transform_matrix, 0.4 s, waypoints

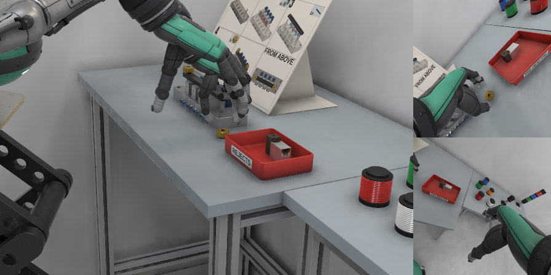R 410 -170 187, 0 0 -100, 99 17 0, 96, tips 15 -12 123, 21 106 124, 4 106 125, -13 107 122, -28 104 102. L 460 174 46, 0 0 -100, -98 -18 0, 40, tips 14 -19 124, 24 -74 125, 6 -75 125, -10 -40 66, -21 -39 59. Camera 410 -1021 466, 1 93 -36, 100 -1 2
right matrix: -0.170 0.985 0.001 0.410 0.985 0.170 0.002 -0.170 0.002 0.002 -1.000 0.187; gripper: 0.096; thumb: 0.015 -0.012 0.123; index: 0.021 0.106 0.124; middle: 0.004 0.106 0.125; ring: -0.013 0.107 0.122; little: -0.028 0.104 0.102
left matrix: 0.179 -0.984 0.000 0.460 -0.984 -0.179 -0.001 0.174 0.001 0.000 -1.000 0.046; gripper: 0.040; thumb: 0.014 -0.019 0.124; index: 0.024 -0.074 0.125; middle: 0.006 -0.075 0.125; ring: -0.010 -0.040 0.066; little: -0.021 -0.039 0.059

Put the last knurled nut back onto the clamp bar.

left matrix: 0.176 -0.984 0.000 0.459 -0.984 -0.176 0.000 0.174 0.000 0.000 -1.000 0.029; gripper: 0.041; thumb: 0.015 -0.019 0.124; ring: -0.010 -0.040 0.065
